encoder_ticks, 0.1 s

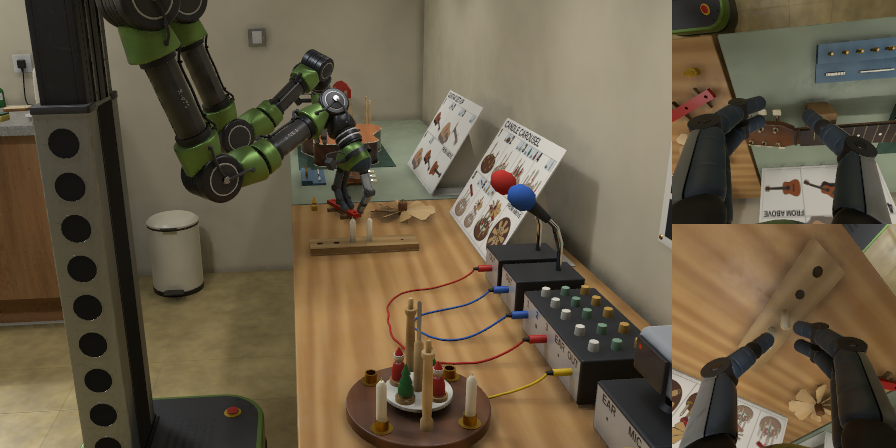R joints -37 14 100 -41 -104 -110, 491 4 110, -1 0 -100, -69 72 1, 21, tips 0 -20 146, 12 18 147, -12 18 147. L joints 35 14 111 -27 -94 -145, 442 539 173, 0 0 -100, 17 99 0, 40, tips 0 29 146, 12 -28 147, -12 -28 147. Torso joints 626. Base. Camera 353 -1539 576, 6 95 -31, 100 -7 -2
1624,2202,3186,1583,864,792,21,0,-20,146,12,18,147,-12,18,147,2451,2203,3313,1742,982,401,40,0,29,146,12,-28,147,-12,-28,147,626,0,0,2048

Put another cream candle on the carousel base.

1624,2200,3183,1585,870,797,21,0,-19,146,12,18,147,-12,18,147,2452,2204,3313,1742,983,401,40,0,29,146,12,-28,147,-12,-28,147,626,0,0,2048
